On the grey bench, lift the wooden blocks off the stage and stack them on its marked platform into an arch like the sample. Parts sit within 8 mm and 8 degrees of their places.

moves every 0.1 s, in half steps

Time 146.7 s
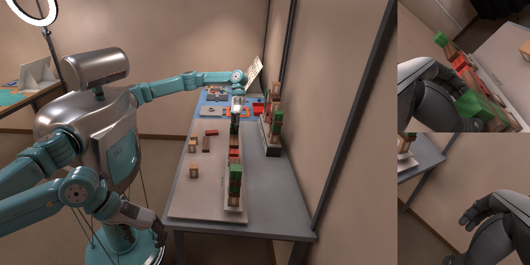C531 R462632339500600500600500492053t515513624i521581625m504581625e369599322 L539629482500600499511501599040t515481624i522426625m504425625e486593542

L500466502t500507500i500493500m500494500
L496452516
L489450535500496500500e487474522
L478476567500492500500e469486556
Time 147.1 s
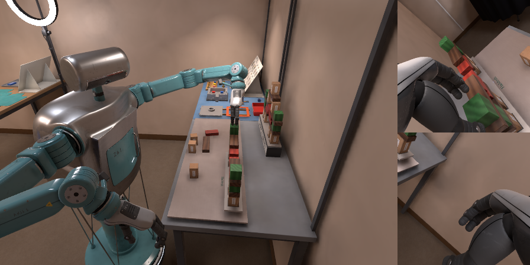C531 R462632339500600500600500492053t515513624i521581625m504581625e369599322 L538621485500600499510501599053t515487624i522419625m504419625e485589544

L470508595500492500500
L465538610500492502500
L465554612500490502500
L463564608500490500500
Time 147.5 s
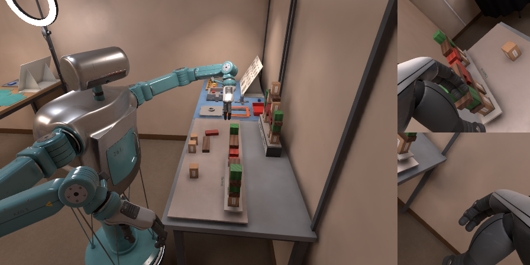C531 R462632339500600500600500492053t515513624i521581625m504581625e369599322 L531627507500600499504501600053t515487624i522419625m504419625e474594562

L464568606500490500500
L466572604502490502500
L468576602502492502500
L469578600500492500500
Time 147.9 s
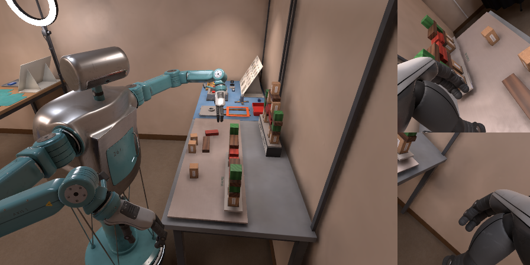C531 R462632339500600500600500492053t515513624i521581625m504581625e369599322 L525640526500600499497501600053t515487624i522419625m504419625e460599574

L467576596500492500500
L471568585502492500500
L477560569502494500500
L485542548500496500500
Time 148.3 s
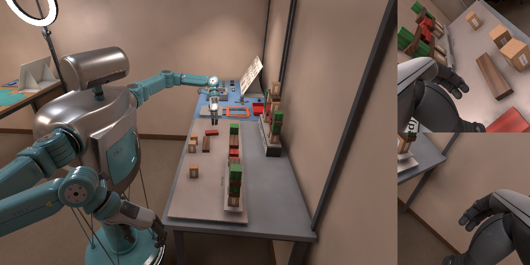C531 R462632339500600500600500492053t515513624i521581625m504581625e369599322 L518657547500600500491500600053t515487624i522419625m504419625e450602580

L491526531500496500500
L496512514
hold
L500500500
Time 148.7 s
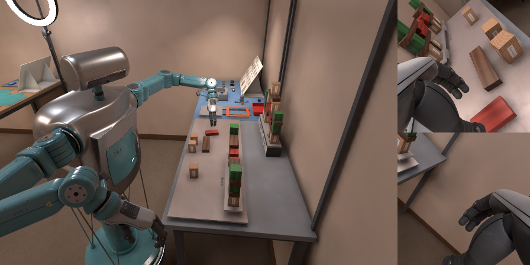C531 R462632339500600500600500492053t515513624i521581625m504581625e369599322 L517660551500600500489500599053t515487624i522419625m504419625e448602580

hold
hold
L500508500
L500522500502500500500
L502542500
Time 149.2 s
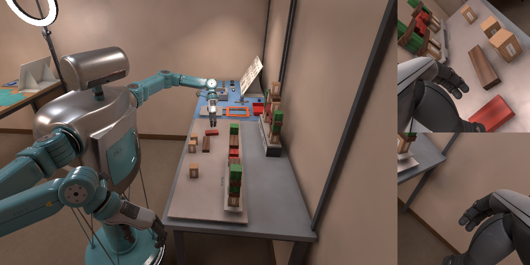C531 R462632339500600500600500492053t515513624i521581625m504581625e369599322 L517662551500600500489500599053t515487624i522419625m504419625e449602580

L502556500
L500560500
L498554500
L498540500
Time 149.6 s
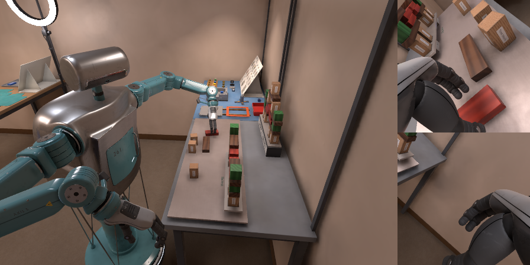C531 R462632339500600500600500492053t515513624i521581625m504581625e369599322 L517674551500600500489500599053t515487624i522419625m504419625e451604579

L500524500
L502510500
hold
hold
Lt500496500i499503500m500503500
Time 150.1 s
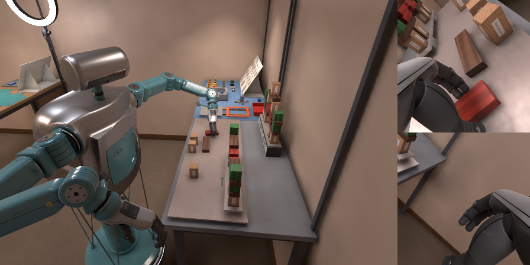C531 R462632339500600500600500492053t515513624i521581625m504581625e369599322 L517677551500600501489499599053t515487624i522419625m504419625e452605579

Lt500490500i499508500m500509500
Lt500488500i500512500m500512500
Lt500498500i500501500m500501500
Lt500494499i500503499m500501499
Lt501488497i500506498m500503498
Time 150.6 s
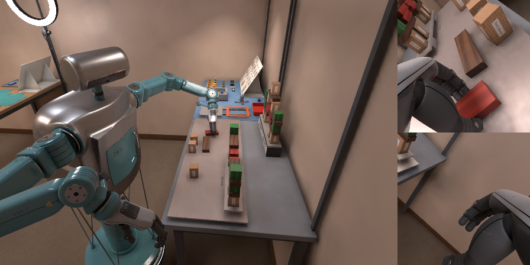C531 R462632339500600500600500492053t515513624i521581625m504581625e369599322 L517677551500600501489499599039t515480624i521426625m504426625e452605579

L498498500t501484496i500510498m500506498
L499486496t501486497
L497468491498498500500t501486497i499510498m500506499
L492442472498490500500
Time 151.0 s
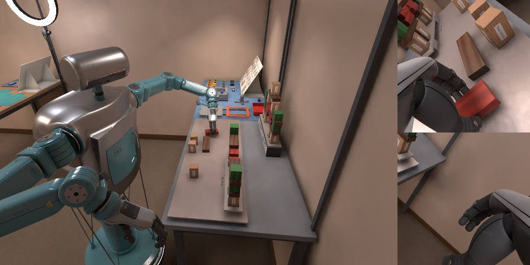C531 R462632339500600500600500492053t515513624i521581625m504581625e369599322 L517675551500600500489500599035t515477624i521427625m504427625e451604579

L487424454500482500500
L484418435500476500500
L484422421500470502500
L485428411500468502500
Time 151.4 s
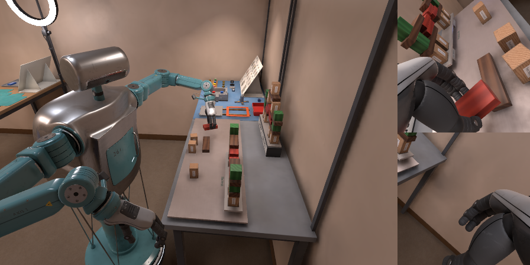C531 R462632339500600500600500492053t515513624i521581625m504581625e369599322 L514660540500600500475500597035t515477624i521427625m504427625e443601583

L488436407498466500500
L492440406498464500500
L497444402498464502500
L503450401498464502500
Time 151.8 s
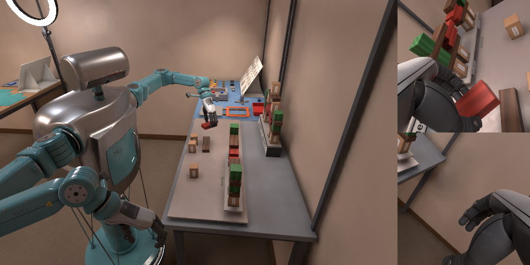C531 R462632339500600500600500492053t515513624i521581625m504581625e369599322 L512646520500600501452499588035t515477624i521427625m504427625e445600582

L505454400498462500500
L509456398498462500500
L516458397498462500500e584490450
L521462398500464500500e593484435
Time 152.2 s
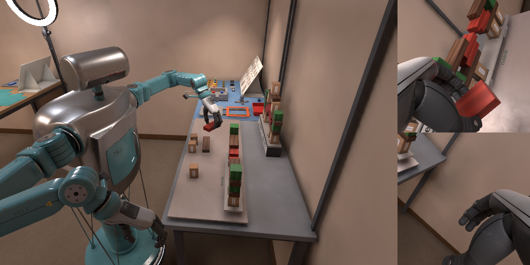C531 R462631339500600500600500492053t515513624i521581625m504581625e369598322 L514636496500600500428500569035t515477624i521427625m504427625e460600574

L523464398500464500500
L528470397498464500500
L534472398498464500500
L538476398498464500500
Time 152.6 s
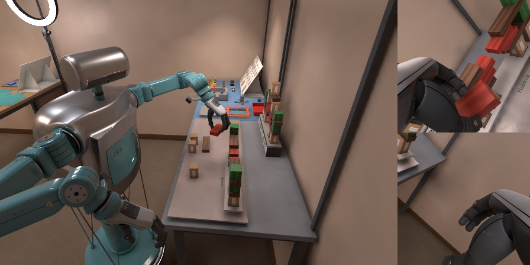C531 R462632339500600500600500492053t515513624i521581625m504581625e369599322 L520629475500600500413500549035t515477624i521427625m504427625e479596556

L540482399500464500500
L544488399500464500500
L547496402500466498500e541482379
L543510415500472498500e526488395
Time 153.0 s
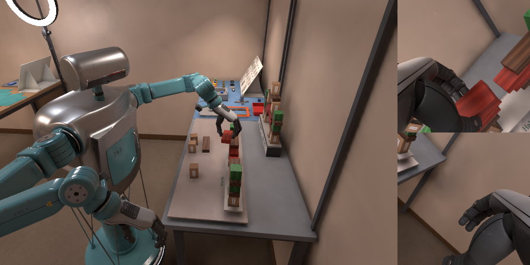C531 R462632339500600500600500492053t515513624i521581625m504581625e369599322 L529626453499600500403499524035t515477624i521427625m504427625e491592530

L536520435500478498500
L524524461498486500500
L513526482498492500500
L505518495
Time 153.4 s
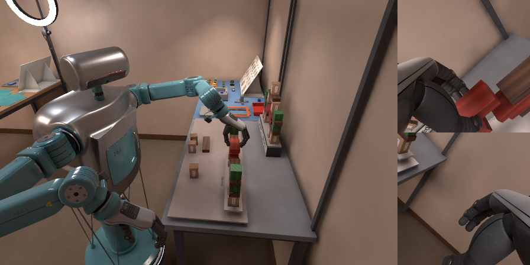C531 R462632339500600500600500492053t515513624i521581625m504581625e369598322 L534630444499600500401500513035t515477624i521427625m504427625e493593518

hold
hold
Lt500486497
hold
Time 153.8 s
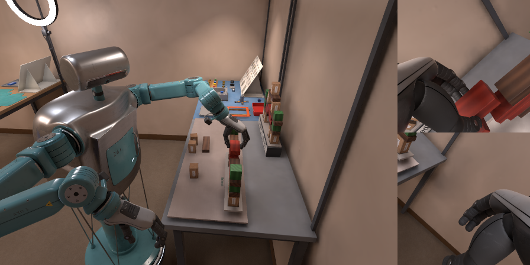C531 R462632339500600500600500492053t515513624i521581625m504581625e369598322 L534631443500600500401500513035t515477624i521427625m504427625e493594518

L500504502500502498500
L500510502
L502520502502502500500
L502526500502502500500
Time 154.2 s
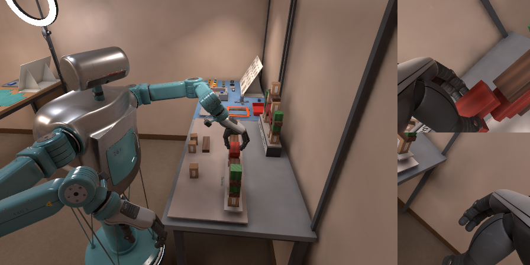C531 R462632339500600500600500492053t515513624i521581625m504581625e369598322 L535634444500600500401500514035t515477624i521427625m504427625e493595518

L500528500
L498526500
L500518500
L500512500
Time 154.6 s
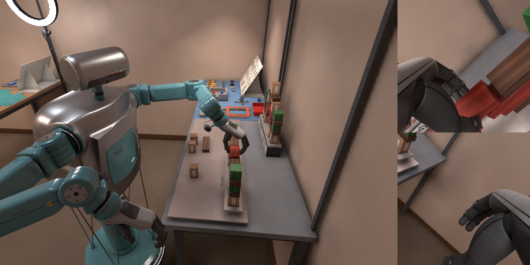C531 R462632339500600500600500492053t515513624i521581625m504581625e369598322 L535639444501600501401501514035t515477624i521427625m504427625e493597519

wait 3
Lt500493499i500505499m500503499
L500500500t499500500i500501500m500501500
L500498500t500501500i500499500m500499500
Lt500501500i500498500m500498500
L500496500t500501500i500497500m500497500
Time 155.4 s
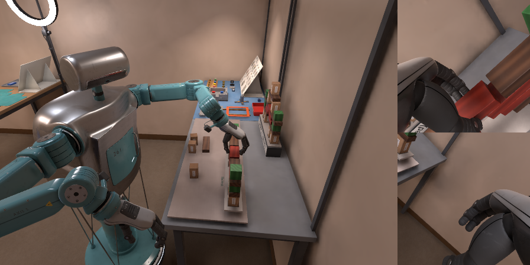C531 R462632339500600500600500492053t515513624i521581625m504581625e369599322 L535639444500600501401500514039t514479624i521425625m504425625e493598519

L500492500t500502500i500497500m500497500
L498480502500502500500t500508500i500493500m500494500
L495470507500506500500i500495500
L482462526500518500500t501506500e494480540
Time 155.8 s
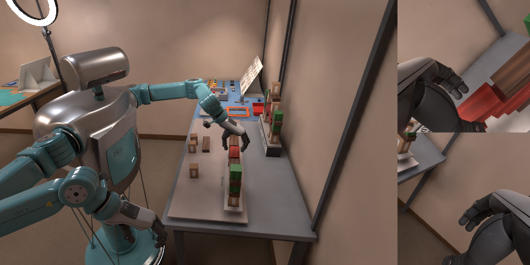C531 R462632339500600500600500492053t515513624i521581625m504581625e369598322 L534634445501600501402500518052t514486624i521419625m504419625e493596519

L469462546500530500500e488484569
L457478560500540500500e478496594
L449498567500548500500e468506604
L447514571500550502500e460516607
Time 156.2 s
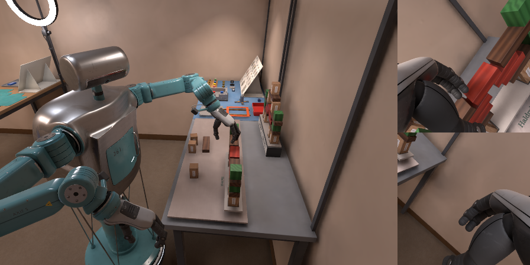C531 R462631339501600500600500492053t515513624i521581625m504581625e369598322 L526630456501600500409501542053t515488624i521419625m504419625e488595537

L449524571500550502500
L449530569500550502500
L449534569500548502500
L449536569500548502500
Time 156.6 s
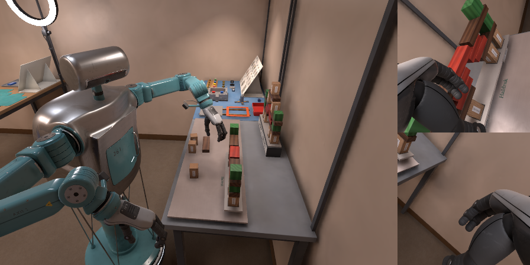C531 R462632339500600500600500492053t515513624i521581625m504581625e369598322 L513637472501600500433501574054t515488624i521419625m504419625e478599557

L451538569500548502500
L451540567500548502500
L451544567502548502500
L449544567502548500500
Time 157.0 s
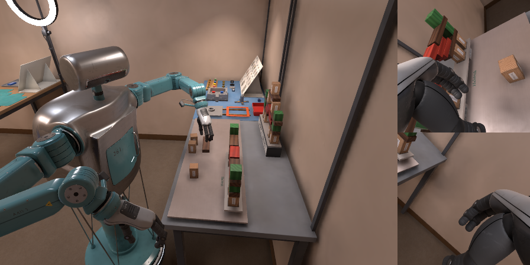C531 R462632339500600500600500492053t515513624i521581625m504581625e369598322 L503646487501600500463500593054t515488624i521419625m504419625e463602572

L451546567500548500500
L451546567500546502500
L454546566502546502500
L459542557502542500500
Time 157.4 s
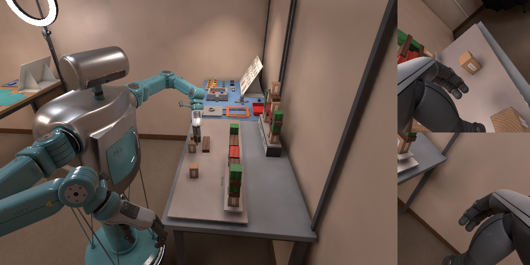C531 R462632339500600500600500492053t515513624i521581625m504581625e369598322 L494654499500600499492501600054t515488624i521419625m504419625e451602579

L465536545500534500500
L475524533500524502500
L485514520502514500500
L495508509502506500500
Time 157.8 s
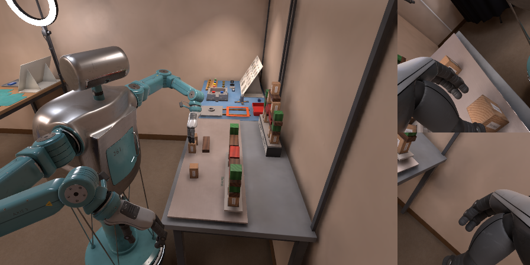C531 R462632339500600500600500492053t515513624i521581625m504581625e369598322 L488660506500600500511500599054t515488624i521419625m504419625e446601581

hold
L500500500
hold
L500500500
L500508500
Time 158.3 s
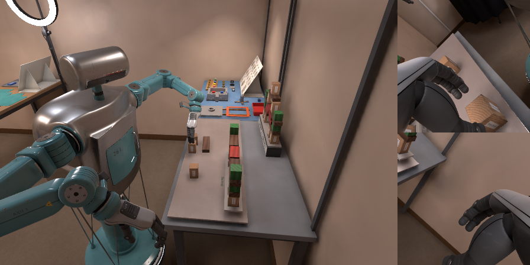C531 R462632339500600500600500492053t515513624i521581625m504581625e369598322 L488660507500600500511500599054t515488624i521419625m504419625e446601581

L500518498
L500532498
L498538500
L500532500
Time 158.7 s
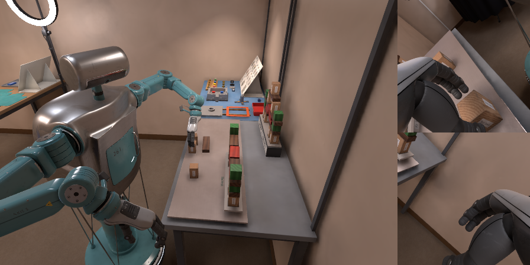C531 R462632339500600500600500492053t515513624i521581625m504581625e369598322 L488667506500600500511500599054t515488624i521419625m504419625e447602581

L500522500
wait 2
L500500500
hold
Lt500496500i500503500m500503500
Lt500490500i500508500m500508500
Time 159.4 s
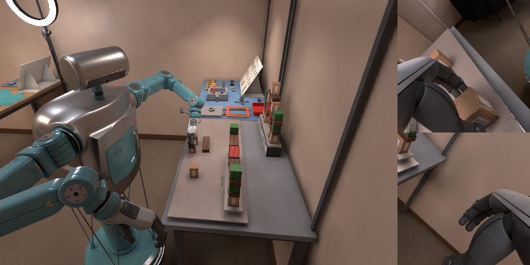C531 R462632339500600500600500492053t515513624i521581625m504581625e369598322 L488669506500600500511500599053t515487624i521420625m504419625e447603581

Lt500487500i500512500m500512500
Lt500499500i501500500m500501500
Lt500496499i500502500m500500499
Lt501490498i500505499m500501499
